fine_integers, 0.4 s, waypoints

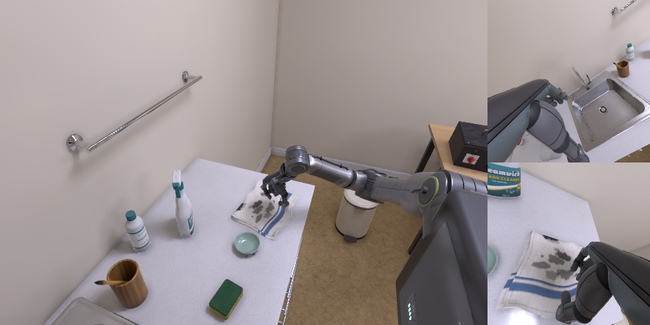R 502 -484 66, -19 11 -98, 83 -51 -22, 28, tips 20 24 128, 19 88 129, 7 52 89, -12 48 78, -25 46 71. L 443 406 512, 0 0 -100, -100 0 0, 114, tips 18 13 147, 25 -124 148, 5 -124 149, -15 -125 145, -33 -123 122. Camera 334 266 822, 30 -75 -59, -93 -37 -1
50216,-48413,6571,-25721,-14402,1627,2804,1968,2403,12822,1942,8783,12921,739,5191,8862,-1155,4811,7847,-2515,4629,7075,44304,40601,51154,22203,-22213,-23,11420,1790,1259,14701,2509,-12408,14843,476,-12449,14910,-1493,-12510,14472,-3344,-12295,12239

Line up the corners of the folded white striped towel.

57060,-58353,6780,-29903,-7022,-400,2797,1966,2439,12839,1956,8774,12900,742,5201,8881,-1161,4840,7769,-2487,4622,7078,44301,40576,51166,22211,-22219,-25,11420,1790,1258,14702,2510,-12407,14843,476,-12448,14911,-1493,-12510,14472,-3343,-12295,12239
